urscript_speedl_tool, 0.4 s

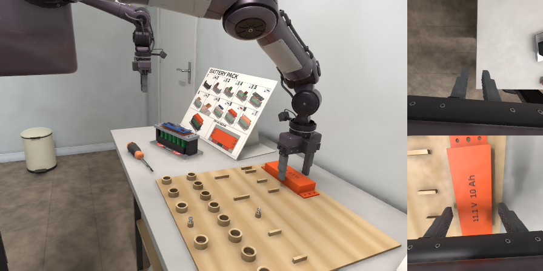R 274 350 691, 0 100 0, 91 0 41, 78. L -248 217 1172, 0 100 0, 35 0 -94, 23. Base. Camera 389, 2 34 94, 100 -5 0

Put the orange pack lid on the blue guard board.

speedl(in_tool([0.002, -0.001, 0.022, 0.00, 0.00, 0.00]), a=5) # right
rq_move(74) # right
speedl(in_tool([0.000, 0.000, 0.000, 0.00, 0.00, 0.00]), a=5) # left
rq_move(202) # left
set_base([0.000, 0.000, 0.000])
